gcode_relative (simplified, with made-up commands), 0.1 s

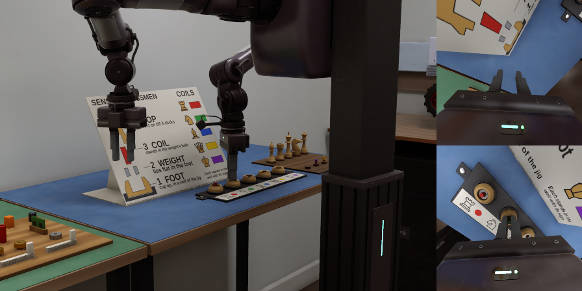R 316 -2 35, 0 0 -100, 86 -50 0, 7. L 360 328 126, 0 -1 -100, -87 -50 0, 28. Base. Camera -912 1190 429, 72 -67 -18, -68 -73 0

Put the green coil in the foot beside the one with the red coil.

T1 G91 G1 X0.0 Y0.0 Z0.0 A0.0 B0.0 C0.0 S16.6
